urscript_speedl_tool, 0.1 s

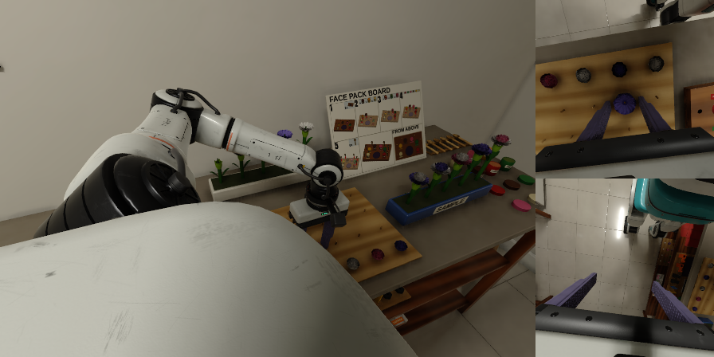R 305 229 -149, 0 100 0, -36 0 93, 128. L 117 570 419, 0 100 0, -94 0 -35, 64. Base. Head 69 39. Camera 602, 0 63 78, 100 0 0

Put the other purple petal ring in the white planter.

speedl(in_tool([0.000, 0.000, 0.000, 0.00, 0.00, 0.00]), a=5) # right
rq_move(0) # right
speedl(in_tool([0.000, 0.000, 0.000, 0.00, 0.00, 0.00]), a=5) # left
rq_move(208) # left
set_base([0.000, 0.000, 0.00])
set_head([0.00, 0.00])
